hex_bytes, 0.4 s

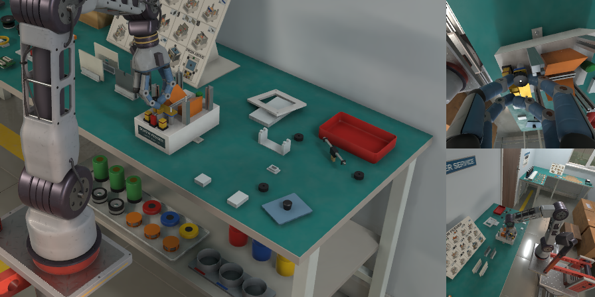R -144 984 1533, 16 97 -20, 79 0 62, 18, tips 19 -16 146, 18 18 147, -18 -7 136, -18 -17 145. Base. Camera 1100, 1 59 80, 100 -2 0

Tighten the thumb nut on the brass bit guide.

8047CE7FE8F4804B76F9D8008008008008008008007EC7E88007F5816800800800
